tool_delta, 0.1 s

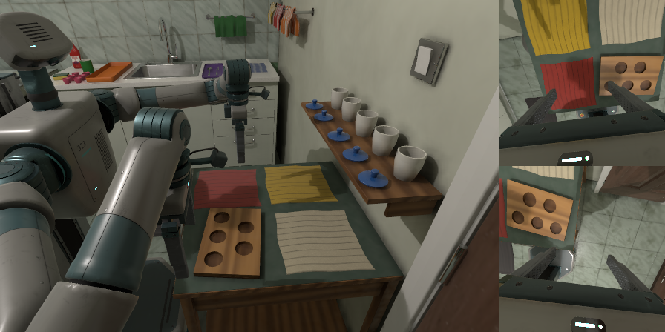R -140 443 389, 0 100 0, 8 0 -100, 128. L -40 462 821, 0 100 0, 8 0 -100, 128. Base. Camera 1437, -1 54 84, 100 2 0

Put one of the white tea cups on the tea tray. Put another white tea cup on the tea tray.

R500500471500500500500 L500500471500500500500
